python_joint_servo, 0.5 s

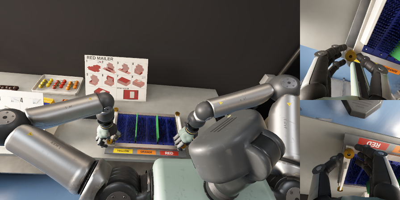R joints 124 18 -115 129 -62 12 93, 392 -59 51, 8 -1 -100, -27 96 -3, 35, tips 0 -26 144, 23 20 146, 0 27 147, -23 21 146. L joints 138 66 -136 134 -76 9 -103, 396 334 49, 6 0 -100, 27 -96 2, 37, tips 0 25 144, 23 -16 145, 0 -30 147, -23 -17 145. Torso joints 670. Base. Camera -83 214 806, 73 -9 -68, -2 -99 11
right.servo_j([2.157, 0.311, -2.000, 2.259, -1.078, 0.212, 1.622])
right.gripper.move(0.035)
right.move_thumb(0.000, -0.026, 0.144)
right.move_index(0.023, 0.020, 0.146)
right.move_middle(0.000, 0.027, 0.147)
right.move_ring(-0.023, 0.021, 0.146)
left.servo_j([2.409, 1.160, -2.373, 2.333, -1.324, 0.155, -1.792])
left.gripper.move(0.037)
left.move_thumb(0.000, 0.025, 0.144)
left.move_index(0.023, -0.016, 0.145)
left.move_middle(0.000, -0.030, 0.147)
left.move_ring(-0.023, -0.017, 0.145)
torso.move(0.670)
base.move(0.000, 0.000, 0.000)

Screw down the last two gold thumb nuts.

right.servo_j([2.215, 0.286, -2.059, 2.265, -1.006, 0.231, 0.515])
right.gripper.move(0.033)
right.move_thumb(0.000, -0.026, 0.145)
right.move_index(0.023, 0.024, 0.146)
right.move_middle(0.000, 0.025, 0.147)
right.move_ring(-0.023, 0.024, 0.147)
left.servo_j([2.375, 1.168, -2.327, 2.336, -1.343, 0.149, -0.668])
left.gripper.move(0.034)
left.move_thumb(0.000, 0.027, 0.145)
left.move_index(0.023, -0.024, 0.146)
left.move_middle(0.000, -0.025, 0.146)
left.move_ring(-0.023, -0.024, 0.146)
torso.move(0.669)
